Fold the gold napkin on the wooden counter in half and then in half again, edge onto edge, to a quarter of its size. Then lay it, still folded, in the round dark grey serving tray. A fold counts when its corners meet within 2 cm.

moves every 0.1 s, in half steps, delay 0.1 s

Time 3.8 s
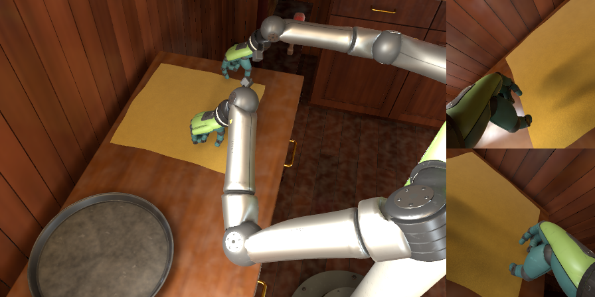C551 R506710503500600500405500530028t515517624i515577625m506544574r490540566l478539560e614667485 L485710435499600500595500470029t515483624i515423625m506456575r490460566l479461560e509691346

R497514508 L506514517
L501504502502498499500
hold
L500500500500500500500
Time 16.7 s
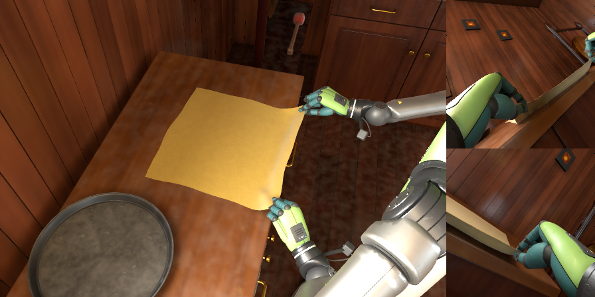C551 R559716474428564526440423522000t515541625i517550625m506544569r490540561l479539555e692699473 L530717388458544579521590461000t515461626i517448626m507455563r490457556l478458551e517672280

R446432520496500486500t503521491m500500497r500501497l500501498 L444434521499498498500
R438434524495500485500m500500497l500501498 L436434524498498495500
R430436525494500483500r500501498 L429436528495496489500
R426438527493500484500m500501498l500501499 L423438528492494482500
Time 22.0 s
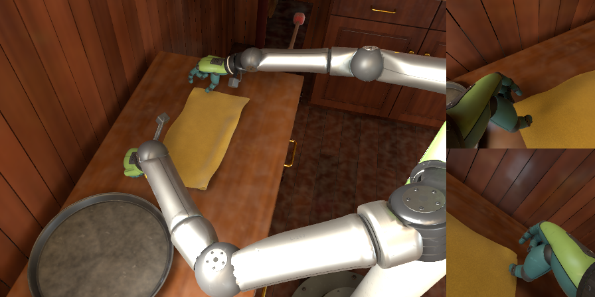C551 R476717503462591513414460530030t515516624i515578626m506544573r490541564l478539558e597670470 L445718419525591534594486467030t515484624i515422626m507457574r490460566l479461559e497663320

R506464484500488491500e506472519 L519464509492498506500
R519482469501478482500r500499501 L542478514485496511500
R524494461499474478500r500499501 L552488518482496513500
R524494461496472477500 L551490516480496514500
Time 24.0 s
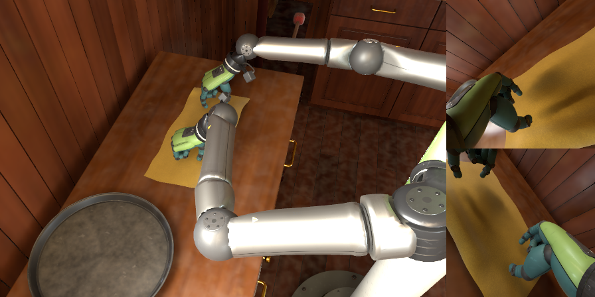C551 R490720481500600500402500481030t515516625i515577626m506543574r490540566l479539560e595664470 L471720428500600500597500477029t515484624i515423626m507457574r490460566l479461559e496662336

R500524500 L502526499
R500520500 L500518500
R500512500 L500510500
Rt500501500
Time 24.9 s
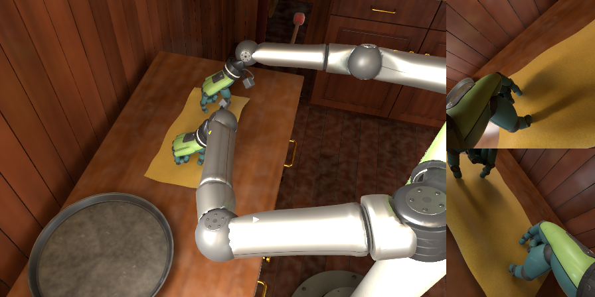C551 R490724481500600500402500481030t515516624i515577626m506543574r490540566l479539560e594666468 L471724428500600501597501477029t515484624i515423626m507457574r490460566l479461559e496663337

R541506475500526500500 L488504497498526501500i500499500
R543506469500530500500 L487504495500530500500t499499500
R544506462498534501500t501498500 L486504498500534500500
R545506458498536501500t502498500i501499499 L487504499500536500500i500498500
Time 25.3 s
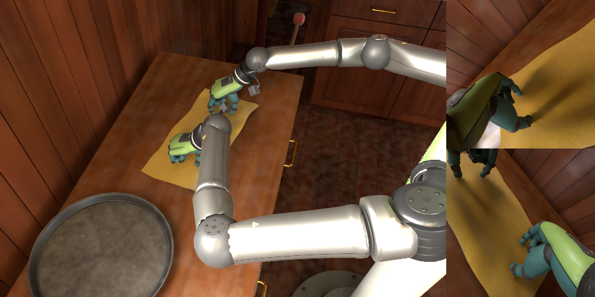C551 R497724476500600501400500499027t514519624i514578626m506543574r490540566l479539560e605666479 L469724428500600500592500460029t516484624i515424625m507457574r490460566l479461559e496662332

R546506457499536498500t502497500 L487504501500538500500
R547506454499538498500 L488504503500538500500t498499500
R545506453499538498500t502496501i500501501 L490504507500538500500e498488490
R542506452500538500500 L493504508500538500500
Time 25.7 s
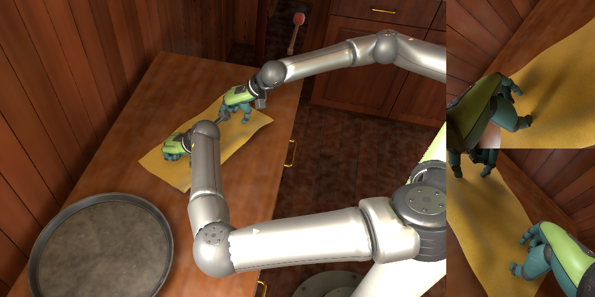C551 R507724468500600501403499526027t515518624i515577625m506543574r490540566l479539560e613667485 L467724428500600500577500436030t516484625i515423625m507457574r490460566l479461559e495661328

R539506451500538500500 L493504510500538500500t499499500
R538506448499538498500e494512492 L497504512500538500500
R535506447499536498500t502496500e484512485 L499506513500536500500
R532506446500538500500e480516480 L501504513502538499500
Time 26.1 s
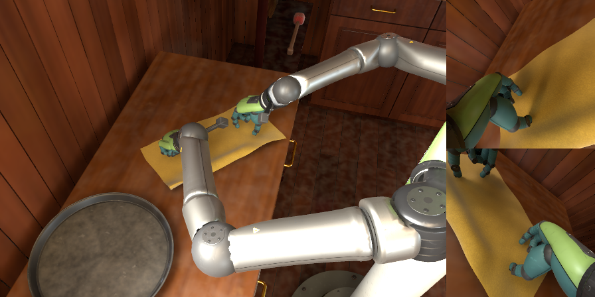C551 R515724458499600500414499552028t515518624i515578626m506543574r490540566l479539560e613669484 L466724430499600500557500418029t515484625i515423625m507457574r490460566l479461559e495659328

R530506445500538500500t501496500i500499499 L505504515501538497500
R527506444501536497500 L506504517500538500500
R525506443501538497500 L510504517500538500500t500498499i500499500
R523506444501538497500t500496500 L512504517500538500500
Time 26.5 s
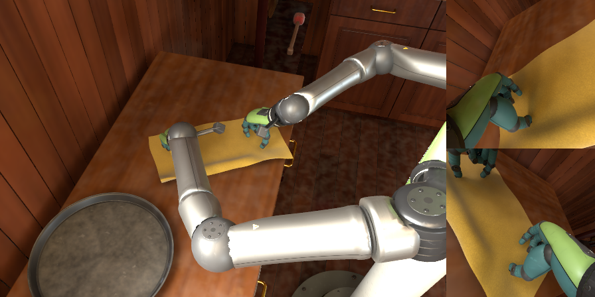C551 R521724446499600500431499573028t516517624i515577625m506543574r490540566l479539560e609673479 L466723434500600500532500405030t514484625i515423625m507457574r490460566l479461559e495659331

R520506443500538500500 L515504519500538500500
R518506443500538500500i500501501e461520452 L520504520500538500500t501501500
R515504445502536499500t500497501e460514450 L521504517499536498500
R513504446501536497500e460506450 L521504517499536498500
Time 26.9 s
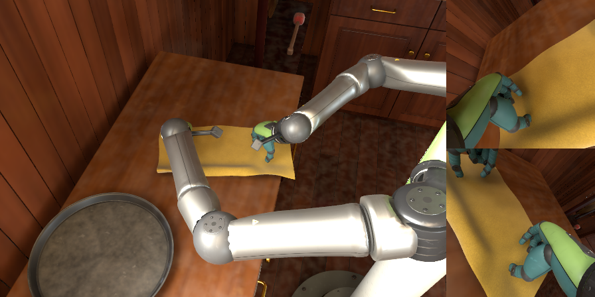C551 R526724435499600500455500589029t516516624i515577625m506543574r490540566l479539560e601678470 L469724438499600501505501400028t515482624i515423625m507457574r490460566l479461559e495662335

R511504451501532497500e460496456 L523504516499534498500t500501501
R507506457502528499500e466490463 L522504514500530500500
R504506474500516500500i500498500e479494477 L512504508500518500500i500498501
R500502491t500497500e491496491 L505502502
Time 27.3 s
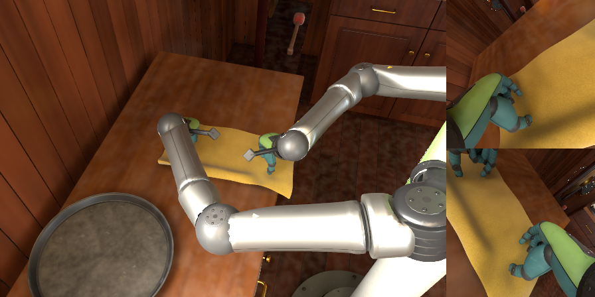C551 R528724424500600501477499597029t515516625i515578626m506543574r490540566l479539560e593677461 L474724441500600501481501402029t515484624i515423625m507457574r490460566l479461559e496664341

R502490499e492482501 L502490499
R502474499e488460508 L500472500
R500454500t500501500e483440512 L500452500i500501500
R498446501500502500500t500502500e483432510 L500446500
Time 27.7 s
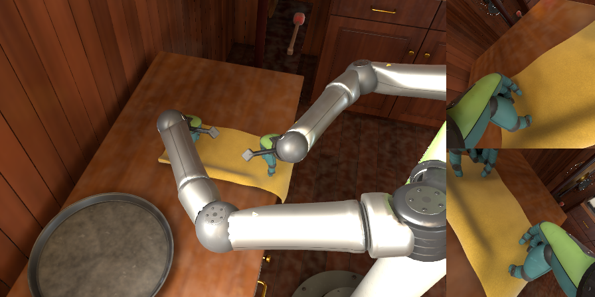C551 R528721423500600500479500598031t515514625i515577626m506543574r490540566l479539560e591673461 L474721441500600501478501402030t515484625i515421626m507457574r490460566l479461559e496663341

R500462500i500501500e487452506 L500462500
hold
R500498500t500501500
hold
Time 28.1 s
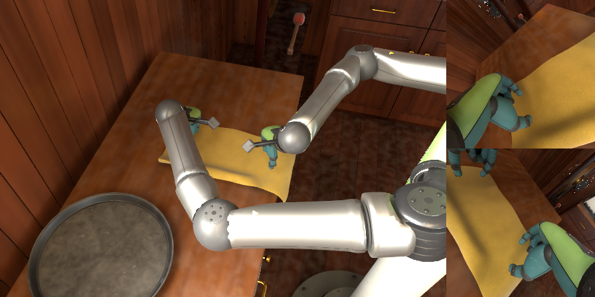C551 R528714423500600501480499598030t515515625i515577626m506543574r490540566l479539560e589663463 L474713441500600501478501402030t515484625i515422626m507457574r490460566l479461559e495659340

L500500500
hold
hold
hold
R515494513508488507500 L523488474512492501500
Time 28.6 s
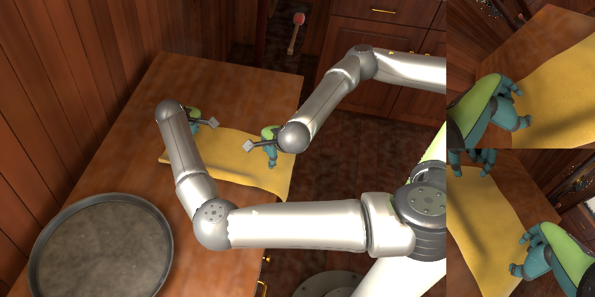C551 R528713423500600500480500598029t515516625i515578626m506543574r490540566l479539560e589663463 L474713441500600501478501402030t515484625i515422626m507457574r490460566l479461559e495659340

R529486524515478513500 L547476448524484504500e497490387
R536484526518474516500e528462547 L558472434528482505500e503486371
R537488527518474516500e526448543 L560478438528482503500e514488380
R537492527518474516500e529454540 L560486438528482503500e522490389
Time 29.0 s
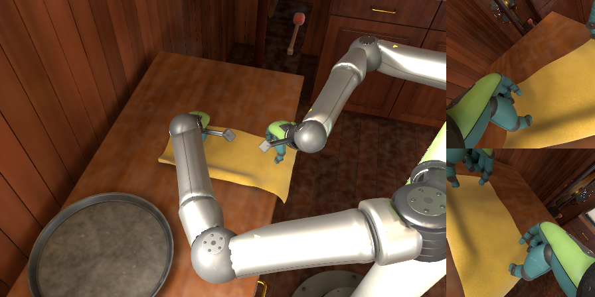C551 R533711427491599509468489594029t515516625i515578626m506543574r490540566l479539560e593659469 L482709433496599514487514402030t515484625i515422626m507457574r490460566l479461559e495657321

R535494524517476514500 L558488439528484505500
R531496521516476515500 L559494442528484503500
R528498518516476515500 L558498449527484501500e538518419
R526500514515478513500 L555502457525486502500
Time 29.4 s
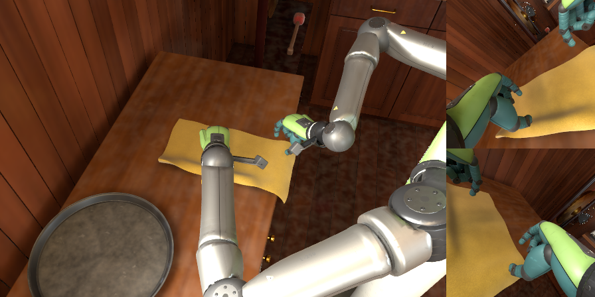C551 R539709433476595518453472584029t515516625i515578626m506543574r490540566l479539560e600651478 L495706421489594534499534406030t515484625i515422626m507457574r490460566l479461559e501656299

R523500512514480511500e525498522 L552502463523486503500
R523500512514482511500 L547502468521486503500
R525502511512482512500 L541502468521486503500
R525500511512482512500 L536502468521486503500
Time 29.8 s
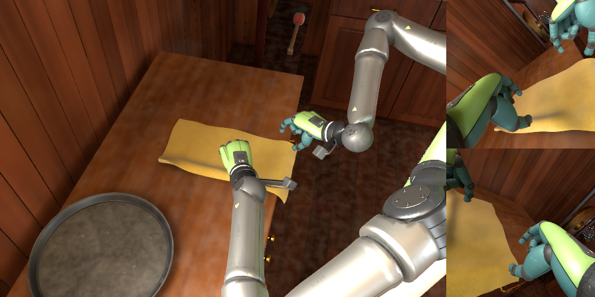C551 R544709436464590524444459572029t515516625i515578626m506543574r490540566l479539560e605650482 L507706413483586548507550413030t515484625i515422626m507457574r490460566l479461559e510662286

R527500512514480511500 L530502473523486503500
R531500510517476514500 L522502477526484504500
R532500507516476517500 L519502478527482505500e542542472
R531500506516474517500e528500518 L517504479528482505500e548550474
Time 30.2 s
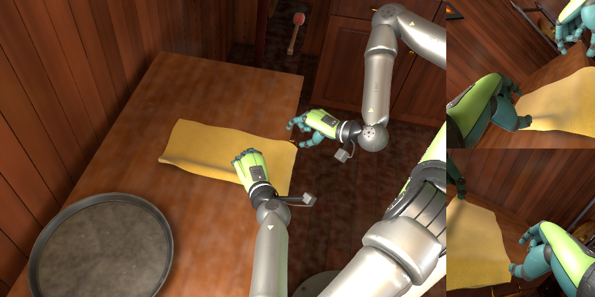C551 R550709439451583526438446557029t515516625i515578626m506543574r490540566l479539560e610647486 L513706408475576560514564425030t515484625i515422626m507457574r490460566l479461559e518668278

R530502504517474514500e539514522 L524504476528482505500e556554473
R529504502515476513500e543522522 L539506465527482505500e563548469
R529504500515478513500e545524521 L559508460524484504500
R524506500512482512500e544526520 L574512464521488503500
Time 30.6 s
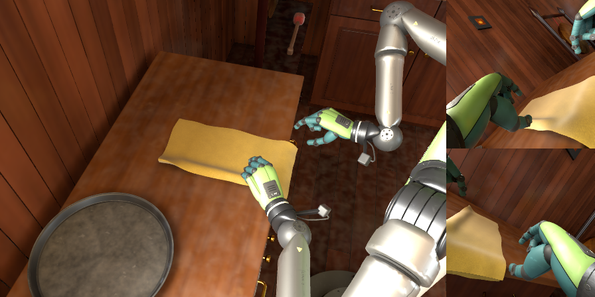C551 R556709440437573525436433538029t515516625i515578626m506543574r490540566l479539560e617649491 L519706402464561570520579442030t515484625i515422626m507457574r490460566l479461559e530678271

R518510501509484511500e540526515 L578518473517490503500
R513510499509486509500e532520512 L578520482515490504500
R509510500509488509500e526516508 L575522490514492502500
R504512500508488507500e523514507 L573522496514492502500
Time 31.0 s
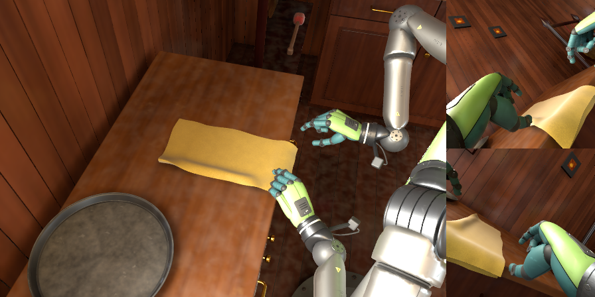C551 R560710440428566523439425524029t515516625i515578626m506543574r490540566l479539560e626654494 L535709396456550574523587455030t515484625i515422626m507457574r490460566l479461559e546689267

R503510501507490506500e518510505 L557518500510494502500
L531508501
R500502500
hold
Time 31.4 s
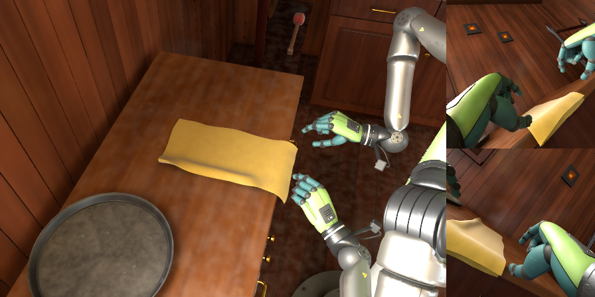C551 R561712440424562521441421516029t515516625i515578626m506543574r490540566l479539560e629656495 L546712396451544576523590463030t515484625i515422626m507457574r490460566l479461559e557697268

hold
R491526495500500504500t500495500i500504500e509544496 L493526499500502500500t500504500i500496500
R482550490502502510500t500490500i500510500e521584488 L487552499t500509500i500491500
R479558492503502512500t500489500i500510500e525596482 L485558505500502500500t500510500i500490500
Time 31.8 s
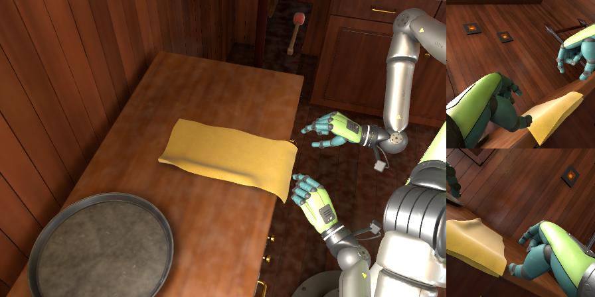C551 R560714439423561521442420516030t515515625i515578626m506543574r490540566l479539560e630659495 L546714396452544576523590463030t515484625i515422626m507457574r490460566l479461559e556697268

R478554495503502512500e528584480 L484554509500502500500i500493499
R478550499501502508500e524568480 L484548514
R476544504502500505500e520552482 L486544517
R473530508e518536487 L487532524
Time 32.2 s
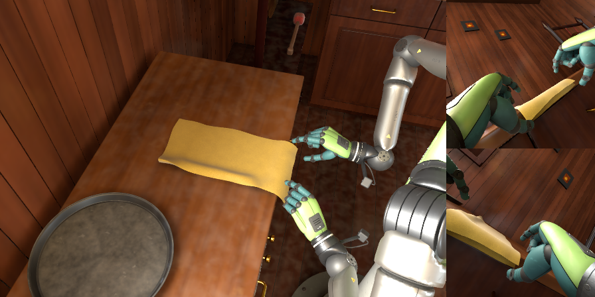C551 R555725438419554524448416516046t515505625i515588626m506543574r490540566l479539560e635678491 L542726398453543577522590463045t515494625i515412625m507457574r490460566l479461559e555700272

R471518509e514524492 L484516527
R469508510 L482508528
R469502510 L484502527
R475494507 L488494523
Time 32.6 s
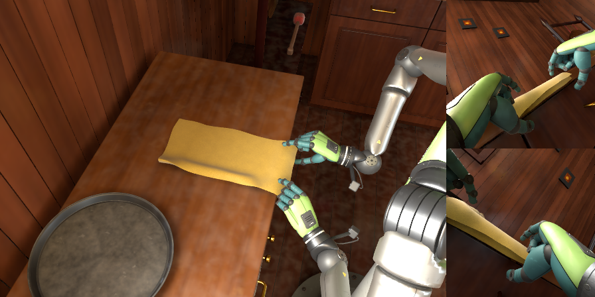C551 R548730440419553524449415515046t515504625i515588626m506543574r490540566l479539560e638683489 L539730403453544577523590463045t515494625i515412625m507457574r490460566l479461559e555705277

R483488506 L492486517
R493482503 L497480508
R500476500 L501476502
R502474499 L502474499
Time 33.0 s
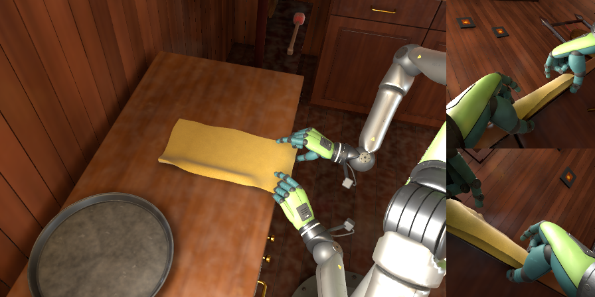C551 R544728441419553524449415515046t515504625i515588626m506543574r490540566l479539560e636682489 L537728407453544577523590463045t515494625i515412625m507457574r490460566l479461559e555707279

R502478499 L499476498
R500486500 L499484498
hold
hold
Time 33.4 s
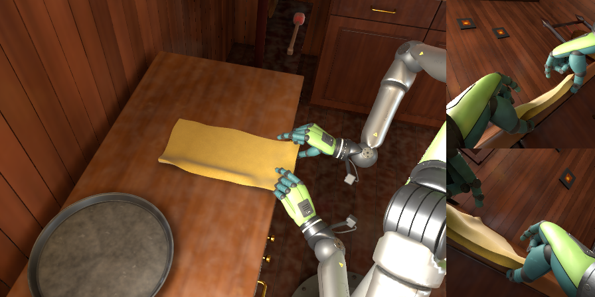C551 R545723441419553524449415515046t515504625i515588626m506543574r490540566l479539560e637680490 L537723407453544576523590462045t515494625i515412625m507457574r490460566l479461559e555706278

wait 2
R504502500t500503500i500498500 L504500498t500498499i500505500
R506502499t500504500i500497500e498498501 L505502498t500496499i500506500
R507502497e498498501 L506502495t500496500i500506500
R507502497t500503500i500497500 L506502495t500495500i500506500
